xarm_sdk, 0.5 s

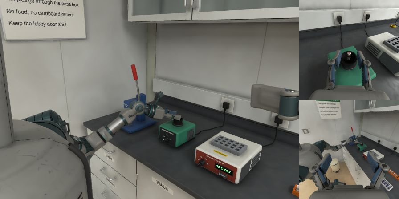R 375 -202 506, 1 99 -11, 100 -1 2, 96. L 615 539 148, 96 -4 -29, -4 -100 0, 45. Base. Camera 133 -375 573, 33 89 -31, 94 -34 1
right.set_servo_cartesian([375.4, -201.6, 506.1, 168.4, -83.3, 100.8])
right.set_gripper_position(850)
left.set_servo_cartesian([614.9, 538.5, 147.7, 179.9, -73.1, -2.3])
left.set_gripper_position(400)
base.move(0.0, 0.0, 0.0)

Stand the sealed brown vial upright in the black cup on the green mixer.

right.set_servo_cartesian([374.7, -201.5, 506.4, 167.6, -83.3, 101.7])
left.set_servo_cartesian([558.5, 541.3, 196.4, 179.3, -64.8, -1.6])
base.move(0.1, -0.2, 0.0)
